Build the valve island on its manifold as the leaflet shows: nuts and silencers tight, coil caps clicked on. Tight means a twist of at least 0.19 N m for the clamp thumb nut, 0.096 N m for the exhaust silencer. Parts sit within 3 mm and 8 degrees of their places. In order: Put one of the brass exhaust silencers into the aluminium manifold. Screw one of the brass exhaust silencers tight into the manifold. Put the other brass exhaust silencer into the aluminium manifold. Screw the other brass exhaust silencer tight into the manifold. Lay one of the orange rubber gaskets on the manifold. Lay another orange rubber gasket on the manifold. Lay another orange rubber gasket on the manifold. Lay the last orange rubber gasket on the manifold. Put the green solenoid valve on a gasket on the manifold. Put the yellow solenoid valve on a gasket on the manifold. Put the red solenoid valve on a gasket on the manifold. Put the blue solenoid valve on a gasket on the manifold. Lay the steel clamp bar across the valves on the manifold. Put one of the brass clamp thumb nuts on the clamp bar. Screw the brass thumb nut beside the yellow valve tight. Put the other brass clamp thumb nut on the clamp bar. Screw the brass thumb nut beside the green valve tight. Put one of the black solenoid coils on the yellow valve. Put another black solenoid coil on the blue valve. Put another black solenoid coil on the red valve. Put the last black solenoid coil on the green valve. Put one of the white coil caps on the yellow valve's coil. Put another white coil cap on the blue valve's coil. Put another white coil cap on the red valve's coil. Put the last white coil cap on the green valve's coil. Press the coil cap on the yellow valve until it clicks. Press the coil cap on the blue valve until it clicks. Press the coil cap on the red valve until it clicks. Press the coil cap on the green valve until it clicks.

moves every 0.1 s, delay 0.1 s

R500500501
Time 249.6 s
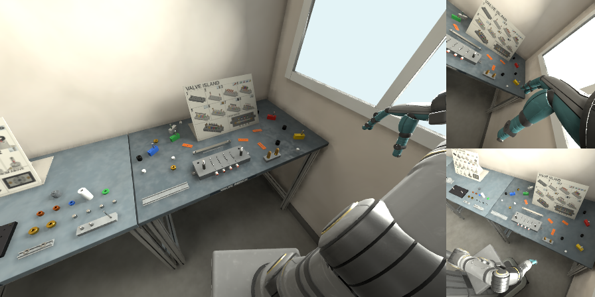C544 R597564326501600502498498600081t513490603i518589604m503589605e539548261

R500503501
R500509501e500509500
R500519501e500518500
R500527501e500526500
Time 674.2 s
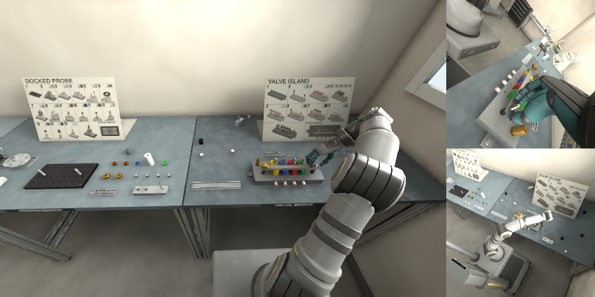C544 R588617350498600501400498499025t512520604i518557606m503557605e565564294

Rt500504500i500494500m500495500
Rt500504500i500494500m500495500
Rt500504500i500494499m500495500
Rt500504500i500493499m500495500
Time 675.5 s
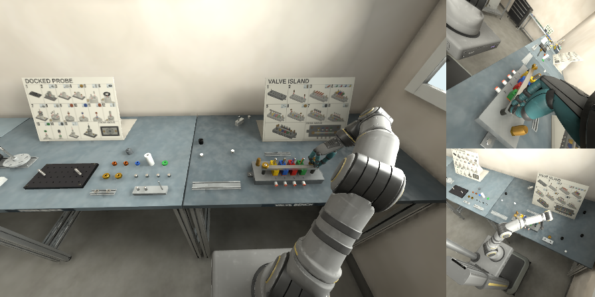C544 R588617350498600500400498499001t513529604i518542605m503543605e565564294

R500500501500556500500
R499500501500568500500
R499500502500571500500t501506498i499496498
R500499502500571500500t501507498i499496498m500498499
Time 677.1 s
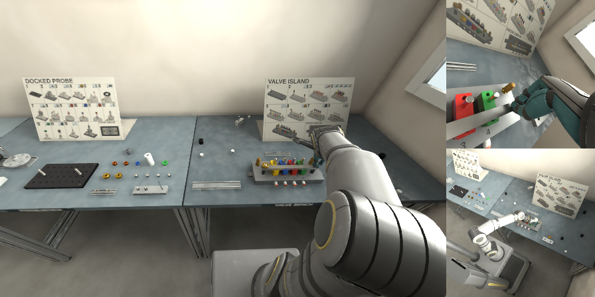C544 R589618351500600500591500542000t509534603i518536603m503541604e541548268

R504499502499572498500t504508498i499496498m501497499
R505500501499573499500
R504500500498573499500
R504500499498573499500
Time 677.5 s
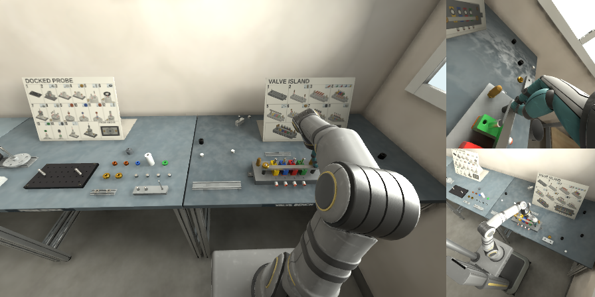C544 R590617350501600500596499472000t509534603i517535603m504540605e547551281

R503500498498560499500e522529543
R503501498498538500500
R503501498499517500500
hold
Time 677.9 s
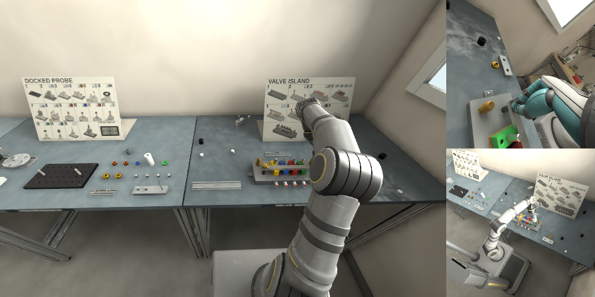C544 R590617350501600499555498417000t508534603i517533602m504540605e554560295

R502500498
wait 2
Rt505502499i501506502m500503500
Rt504491501i501519505m499509500
Rt504483501i503529505m499520502
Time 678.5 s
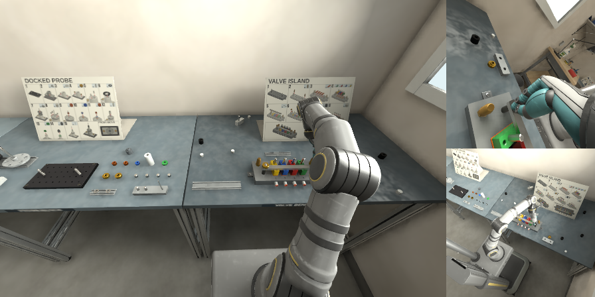C544 R590617350501600499551498414000t508534603i517533601m504540605e555561296

Rt504483502i501531505m500517501
Rt503488501i501529504m500515500
Ri499528500m500508499
Ri499507499
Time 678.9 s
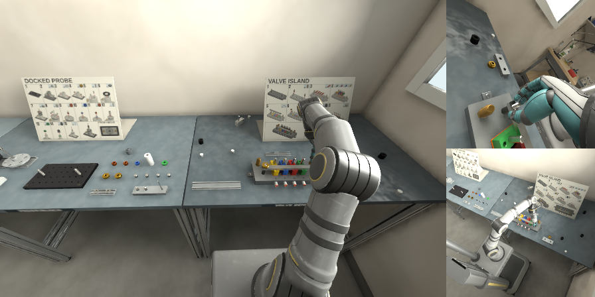C544 R590617350501600498551498414031t512518605i518561605m504560605e555561296

Ri500499500m500501500
hold
R501500500500496500500
R500500500500477500500
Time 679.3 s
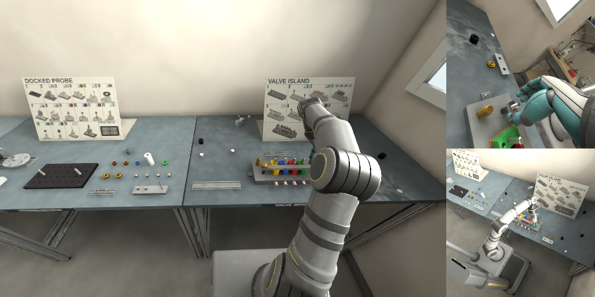C544 R590617349501600498551498414035t512516605i518564605m503563605e555561296

R500500500500456500500
R499499500500439500500
R499499500500432500500
R499499501500430500500
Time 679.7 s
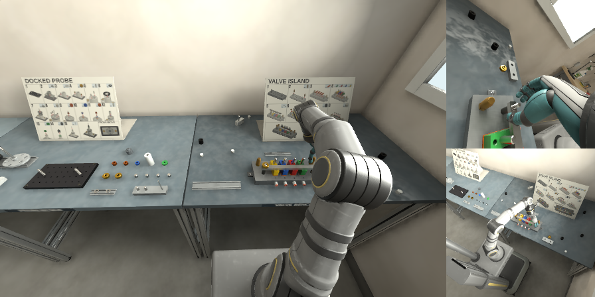C544 R590618350501600499580498440034t512516605i518563605m503562605e551555289

R499499501500430500500
R499499500500429500500
R499500500500431500500
R499499500501437500500
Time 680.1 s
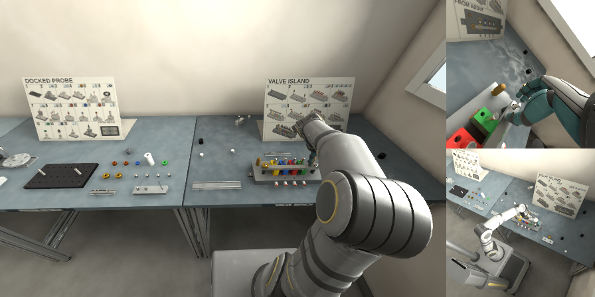C544 R590618351501600499598499518034t512516605i518563605m503562605e542549272

R500499500501444500500
R501498500502449500500
R501499500501451500500
R501499501501452500500
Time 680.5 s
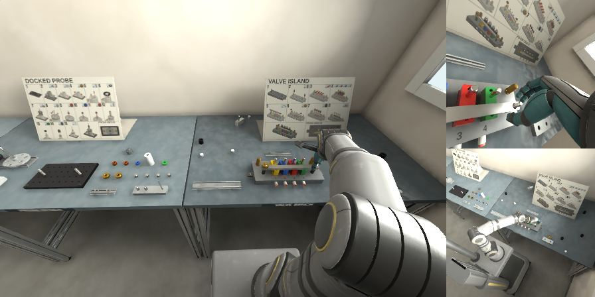C544 R589618351501600500564499577034t512516605i518563605m503562605e538548263

R501500501501450501500
R500499502501443501500
R500499502502442501500
R500498502502458500500
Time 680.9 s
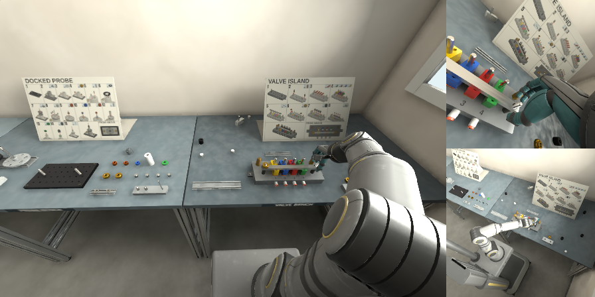C544 R589618351501600500512500599034t512516605i518563605m503562605e542548265

hold
hold
R500500500500498501500t500505499i500497500m500496500
Rt500506499i500496500m500495500
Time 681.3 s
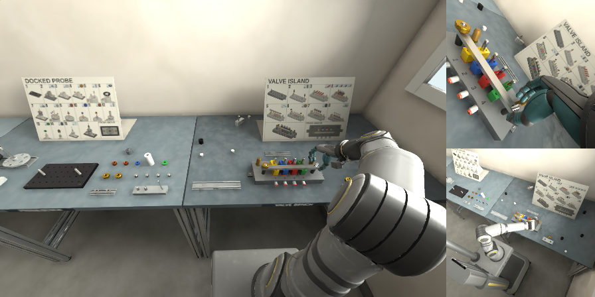C544 R588617351501600503476498597034t512516605i518563605m503562605e546549271

Rt500506500
Ri500496500m500495500
Rt500503500i500496500m500495500
Rt500504500i500496500m500495500
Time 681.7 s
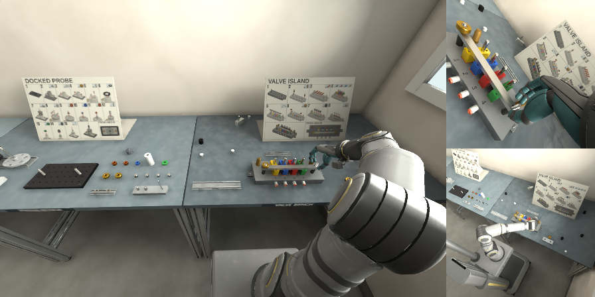C544 R589617351500600503475497597024t512522604i518559605m503557605e546549271

Rt500504500i500496500m500495500
Rt500504500i500496500m500495500
Rt500504500i500496500m500495500
Rt500504500i500496500m500495500
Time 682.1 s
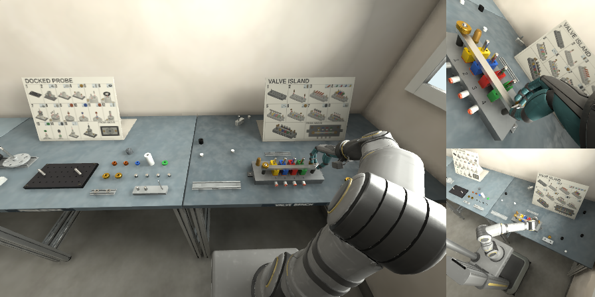C544 R588617351500600503475498597014t513526605i518554605m504551605e546549271

Rt500504500i500496500m500495500
Rt500504500i500496500m500495500
Rt500505500i500496500m500495500
Rt500502500i500496500m500499500
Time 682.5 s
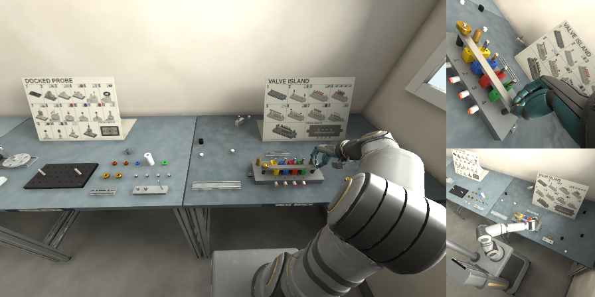C544 R588617351500600503475498597005t513530605i518549605m503546606e546549271

R500500501500506500500t500500499i500495500m500500499
R500500501499525500500t500499499i500495500
R500500501499544500500t500505499i500499500m500497499
R500500501499553499500t500511498i499497498m500495499
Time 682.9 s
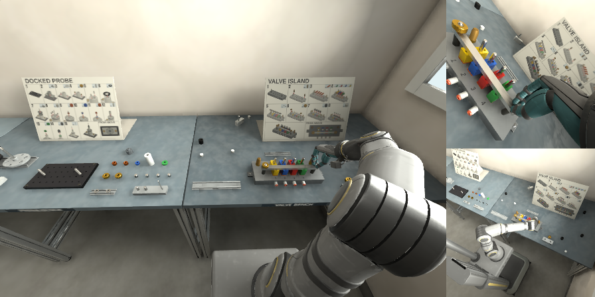C544 R589618351500600502483498598002t513530604i518544606m503545605e545549270

R500499501500554499500t501515496i499495497m500493498
R501499502501551499500t501514495i499494497m501493497
R501499502501550499500t501513495m501493497
R502499503501549499500i500495498
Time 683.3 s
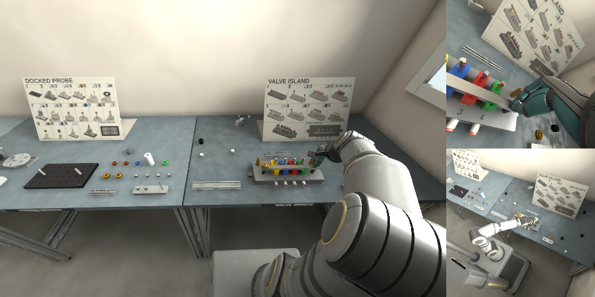C544 R589618351501600500542500591000t513535604i517542604m503544606e540548263

R502499503501554499500
R503499502501559499500
R503499502501564499500
R504498502500564498500
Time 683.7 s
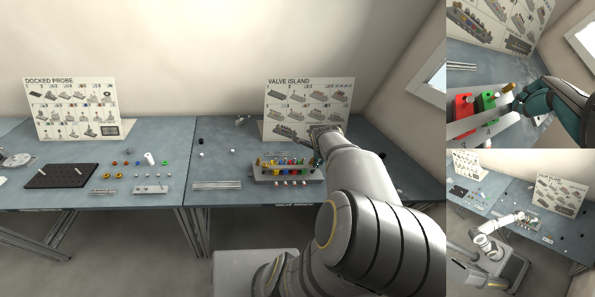C544 R590618351501600500586500551000t512535604i518540603m503542605e539548266

R504498501500548498500
hold
R504498500500510499500
hold
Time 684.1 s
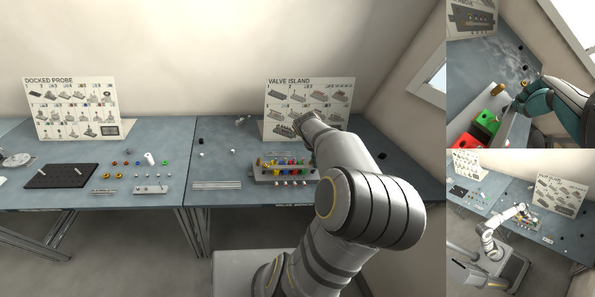C544 R590618350502600499600498495000t510536604i518538603m504541605e544550276

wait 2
Rt504510496i499500500m500499499
Rt503499499i501509502m500507501
Rt503486501i500519503m500516502
Rt503481501i501523503m499520502
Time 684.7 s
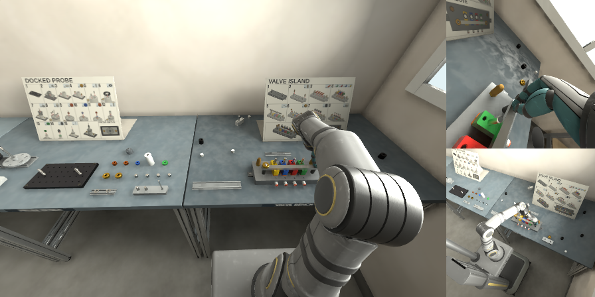C544 R590618351502600499600498493000t510535604i517539603m503542604e545550276

R503500499t501481500i501522501m500517500
Rt500490500i500511500m500510499
Ri499504500
Ri499500500
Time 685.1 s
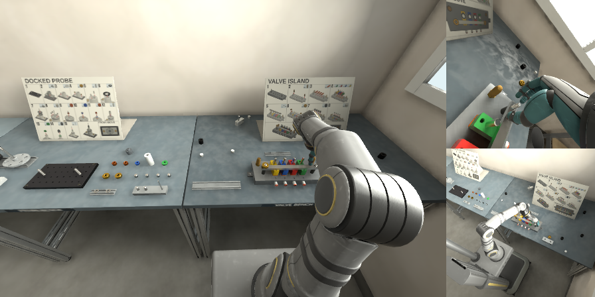C544 R590617350502600499600498492033t513516604i519563605m503561605e544550276

hold
Ri500499500
R500500501500491500500
R501500500500472500500
R501500500500454501500
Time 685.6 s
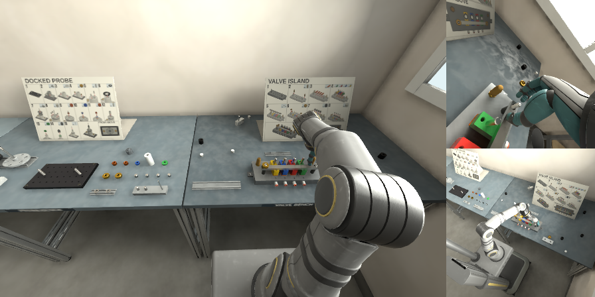C544 R590618351502600499600498497035t513516604i518563605m503563605e544550276

R500500499500444501500
R500500500500442500500
R500499501501444500500
R501499501501449499500
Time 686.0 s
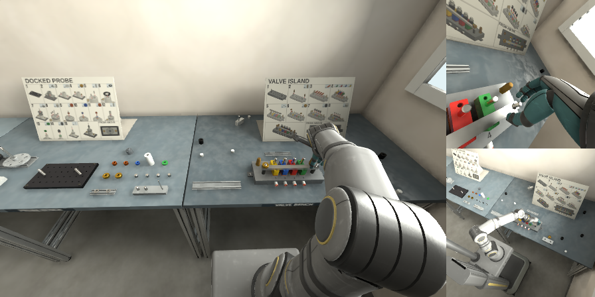C544 R590618351501600500578499562035t513516604i518563605m503563605e539548265

R501498502501464499500
hold
hold
hold
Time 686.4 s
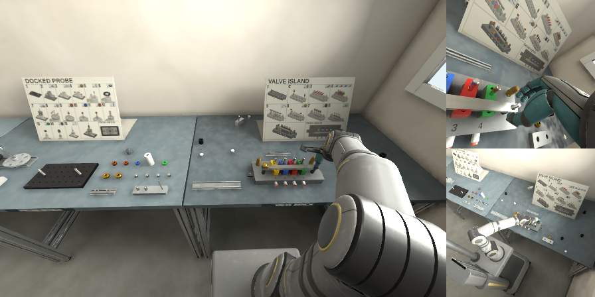C544 R590617352502600501555498583035t513516604i518563605m503563605e539548263

hold
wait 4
R501500499
R502499499t500503500i500497500m500497500
Rt500505500i500495500m500495500
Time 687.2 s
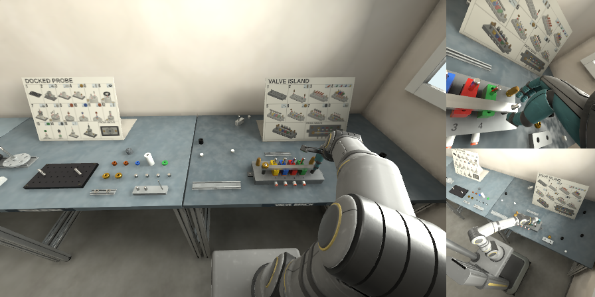C544 R590617351502600501555498583035t513516604i518563605m503563605e539548263

Rt500505500i500495500
Rt500505500i500495500m500495500
Rt500504500i500495500m500495500
Rt500504500i500494500m500495500
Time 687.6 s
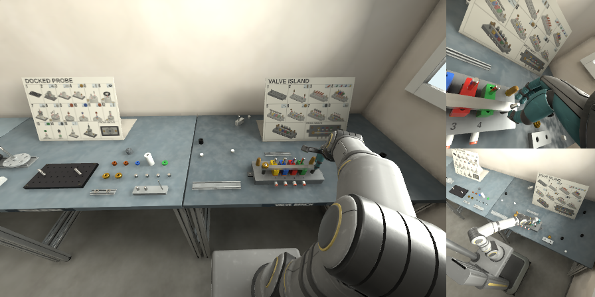C544 R590617351502600501555498583024t513521605i518557605m503558605e539548263

Rt500504500i500494500m500495500
Rt500504500i500494500m500495500
Rt500504500i500494500m500495500
Rt500505500i500494500m500495500
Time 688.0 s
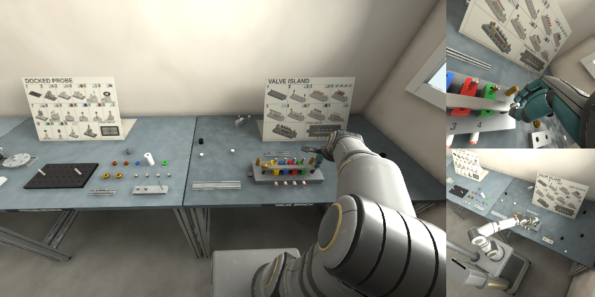C544 R590617351502600501555498583013t513526605i518550606m503551605e539548263

Rt500505500i500494500m500495500
Rt500505500i500494500m500495500
Rt500505500i500498499m500495500
Rt500506498i499494498m500498499
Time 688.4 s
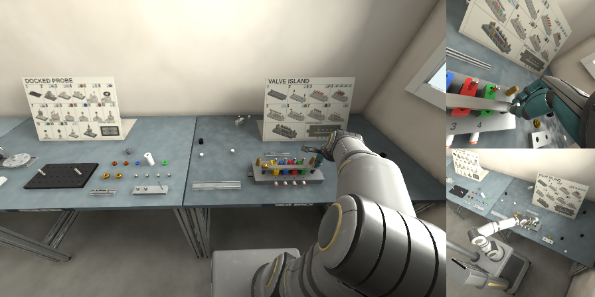C544 R590617351502600501555498583004t513530605i518546606m503546605e539548263

Rt502518492i499486494m501496497
Rt504528485i498480489m501493495
R501500500500502500500t504531483i497480489m501493496
R502500501500512500500t505531482i497486490m500492496
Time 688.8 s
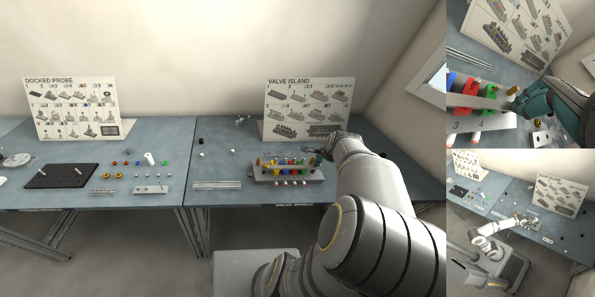C544 R590618351502600501555499583000t511535603i517534602m504540602e539548263

R503499502500523500500t507531480i498486490m500494496
R503500503500531500500t508530481
R503500503501534500500t509530481i498487491m501493496
R504500503501532499500
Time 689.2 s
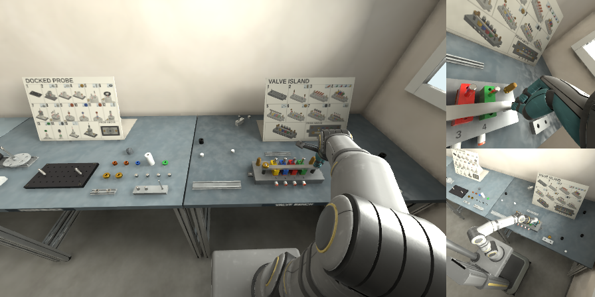C544 R590618350501600500574499567000t509538602i517531600m503541602e539548263

R504499503501529499500i499488492
R504499504501524499500
R503499504500521500500m502491495
R503500504500519500500i499489492
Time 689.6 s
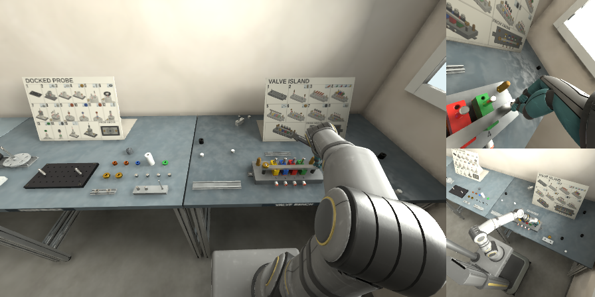C544 R591617350502600500593498538000t509540601i516528599m502542603e540548267

R501501504500518500500i499491494
R501501504500518500500i499491494
R501501504500518500500
R501501505500518500500
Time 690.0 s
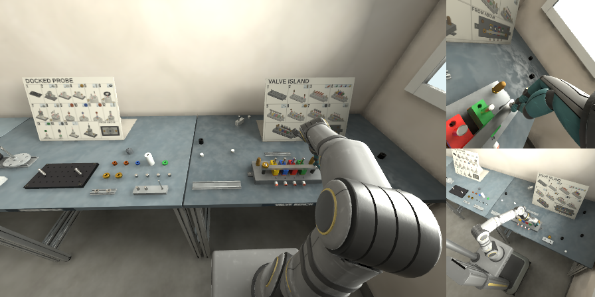C544 R591617350502600500598498520000t509540601i516528599m502542603e541548270

R501501505500517499500
R501501505500512500500
R502501504500507500500
R502501504t509527483
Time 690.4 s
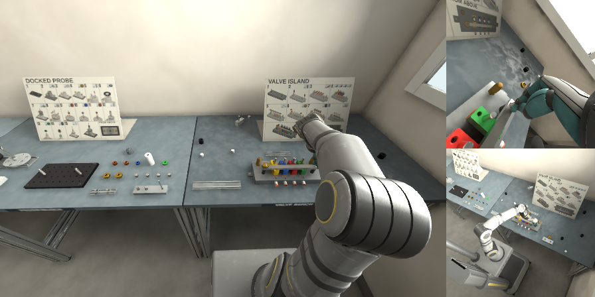C544 R591617350502600499600498502000t509540601i516528599m502542603e544549274

hold
hold
Rt508523486i499495496m503493496
Rt505506497i501510504m502503500
Rt504484503i502529507m501514501
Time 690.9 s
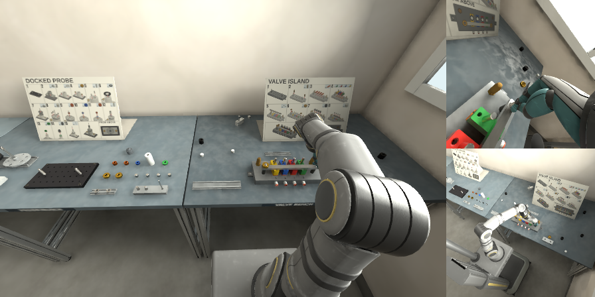C544 R591617350502600499600498501000t509541601i516528599m502542604e544549275

Rt504475504i502534507m499517501
Ri502535508
Ri501536507m500509501
Ri501538505m500504500
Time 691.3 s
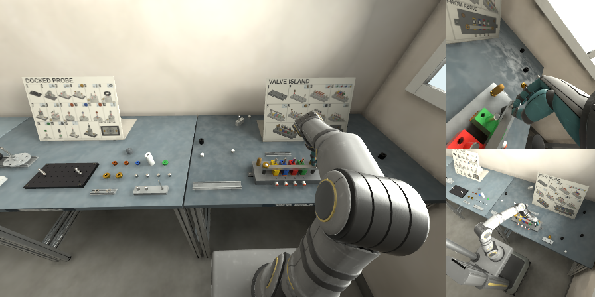C544 R590616351502600500600498502013t511523604i517538599m503559605e544549274

Ri500513500
Rt500499500i500498501
Ri500491501
R500499501500490500500
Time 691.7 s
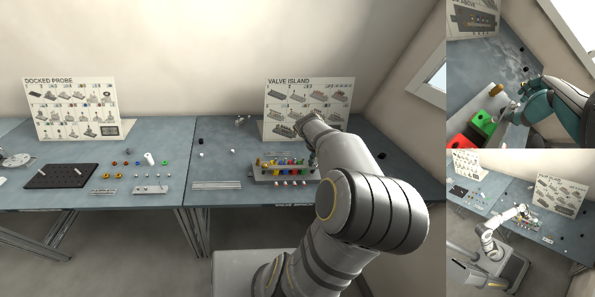C544 R591618350502600499600498501038t513516605i518570605m503562605e544549274

R500499500500472500500
R500499500500455500500
R500500499500446500500
R500500500500444500500
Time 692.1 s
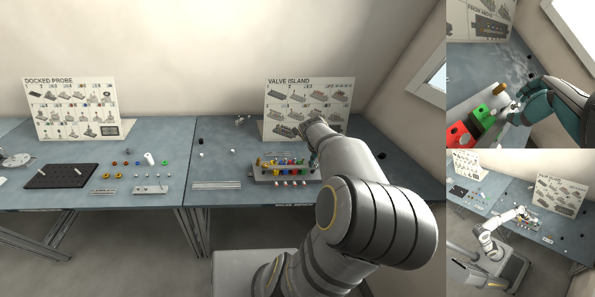C544 R591618350502600499597499526035t513515605i518563605m503562605e541548270

R501500500501447500500
R501499501501453500500
R501498502502468500500
hold
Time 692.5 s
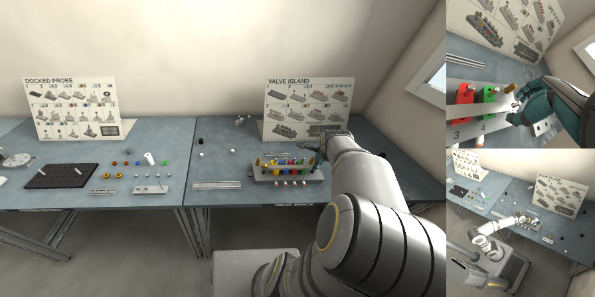C544 R590618351501600500564499577035t513515605i518563605m503562605e539548263

R501499501
R501500500500499500500t500503500i500496500m500497500
Rt500505500i500494500m500495500
Rm500495500
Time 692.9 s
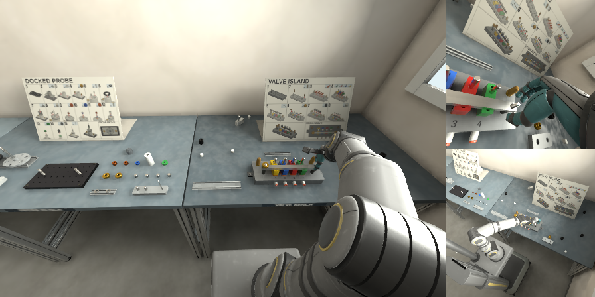C544 R590617351501600502552498585034t513516605i518562605m503562605e539548263

R500500501t500505500i500494500m500495500
Rt500505500i500494500m500495500
Rt500505500i500494500m500495500
Rt500505500i500494500m500495500
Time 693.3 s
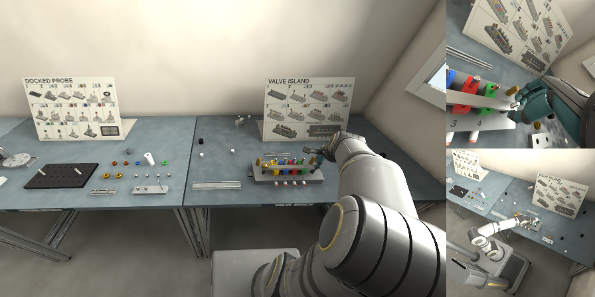C544 R590617351502600501552498585022t513521605i518555606m503556605e539548263

Rt500505500i500494500m500495500
Rt500505500i500494500m500495500
Rt499505500i500494500m500495500
Rt499506500i500494500m500495500
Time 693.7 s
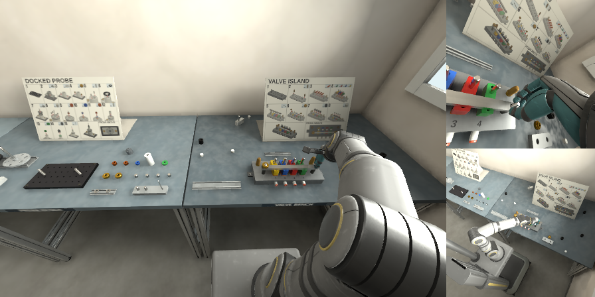C544 R590617351502600501552498585009t513527605i518548606m503550605e539548263

Rt500506500i500497500m500495500
R500500500500502500500t500502499i500497499
R500500500500510500500t502516493i498487494m500496497
R500500500500520500500t504529485i497478489m501492495
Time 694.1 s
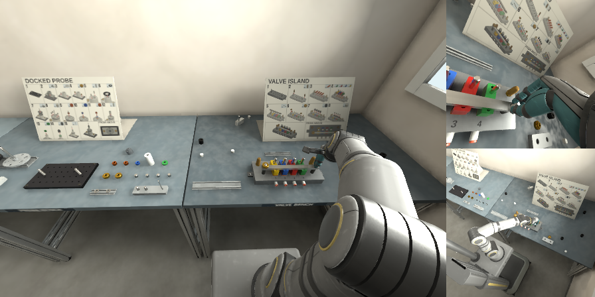C544 R590617351502600501553498585002t512530605i518546607m503544605e539548263

R501500500500527500500t506537477i497472484m501490493
R502499500500529500500t506535478m501492495
R504498501500528499500i498481488
R505499503500526499500t508531480
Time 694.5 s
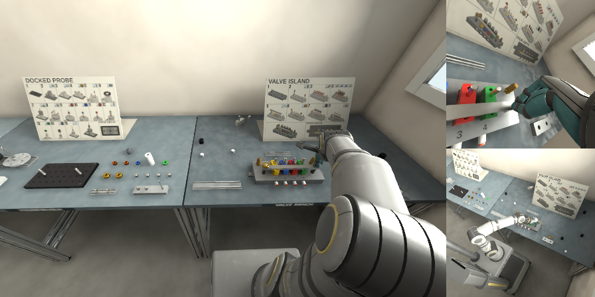C544 R590618350501600501572499569000t510537602i517533601m504539602e539548263

R505499503500523499500
R505499503500521500500m499493496
R505499503500519500500
R505500503500518500500
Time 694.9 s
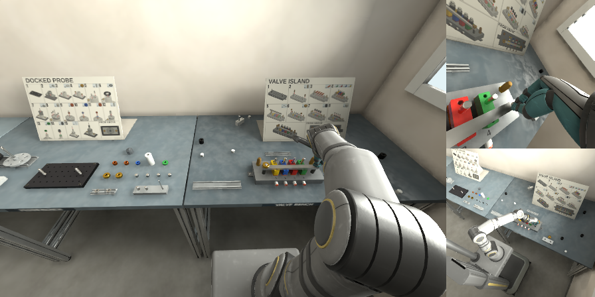C544 R590617350502600500589498546000t510537602i517531601m505541603e540548266

R504500503500518500500
R504500503500518500500
R504501503500518500500
R504501502500517500500
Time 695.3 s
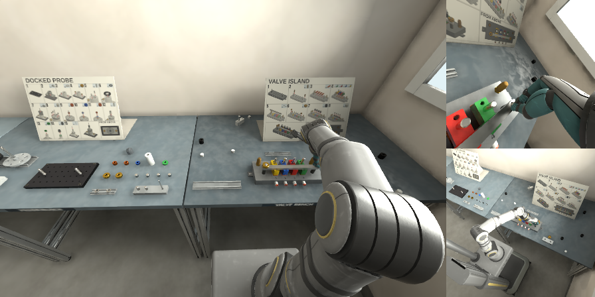C544 R590617350502600500596498527000t509537602i516530600m504541603e541548269

R505501502500512500500
hold
Rm500491495
hold
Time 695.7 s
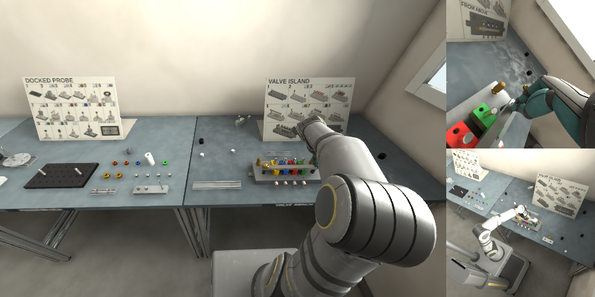C544 R590617350502600500599498512000t509537602i516530600m504541603e543549272

hold
Rt509530481i499489493m501492496
Rt507518490i500500499m501500498
Rt504495500i502522506m500512502
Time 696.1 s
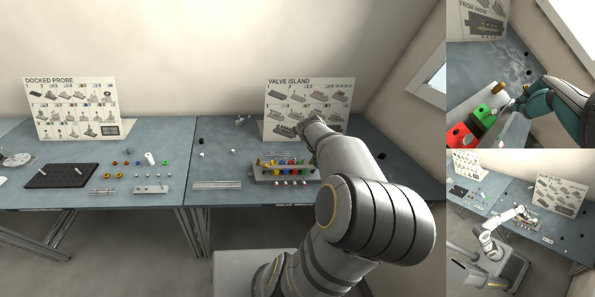C544 R590617350502600500599498512000t509537602i516530600m503541603e543549272

Rt504480502i502529506m500517502
Rt504479503i502534506
Rt505482503i502537506m500513501
R505504498i501538505
